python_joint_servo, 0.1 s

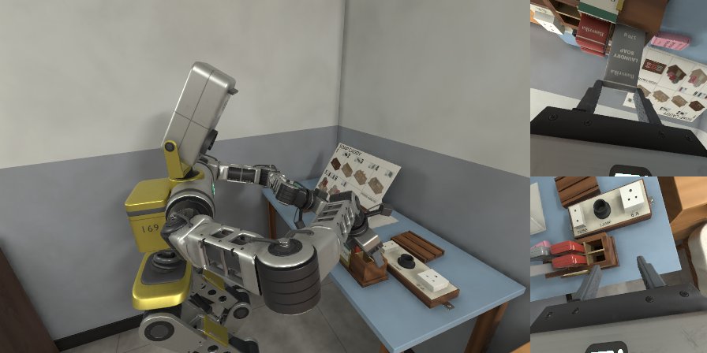R joints 112 56 -112 109 -101 61 52, 522 -237 151, 49 8 -87, 9 -99 -4, 62. L joints 75 3 -79 101 12 -103 87, 520 -51 188, 89 6 -46, -10 99 -6, 55. Torso joints 328. Base. Camera 142 -724 628, 17 91 -38, 98 -21 -5
right.servo_j([1.958, 0.985, -1.955, 1.906, -1.768, 1.066, 0.910])
right.gripper.move(0.062)
left.servo_j([1.307, 0.057, -1.383, 1.759, 0.213, -1.800, 1.512])
left.gripper.move(0.055)
torso.move(0.328)
base.move(0.000, 0.000, 0.000)

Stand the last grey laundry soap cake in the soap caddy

left.servo_j([1.305, 0.047, -1.371, 1.730, 0.237, -1.790, 1.494])
left.gripper.move(0.043)
